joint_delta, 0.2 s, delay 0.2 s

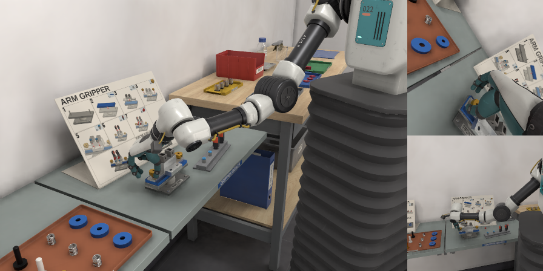R joints 38 -5 48 -40 -71 52, 600 -275 80, -15 -14 -98, 70 -71 -1, 35, tips 16 21 125, 24 71 126, 6 71 125, -10 40 66, -21 39 59. Torso joints 457. Base. Camera 914 570 591, -47 -78 -41, -86 52 -1

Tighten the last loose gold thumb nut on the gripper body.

R414507646516462452498t499502500i500500500m500500501l500500500 B500500500
